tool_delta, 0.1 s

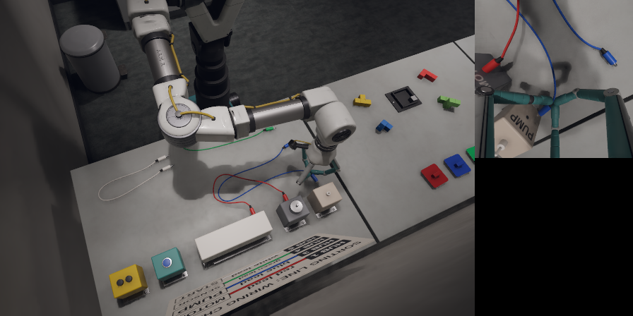R 274 898 367, 3 100 -6, 66 3 75, 1, tips 0 -8 166, 5 3 166, -4 5 165. Base. Camera 910, 4 90 43, 100 -5 0

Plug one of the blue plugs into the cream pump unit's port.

R494497501501498511499t500507496i493496495m506493496 B500500500
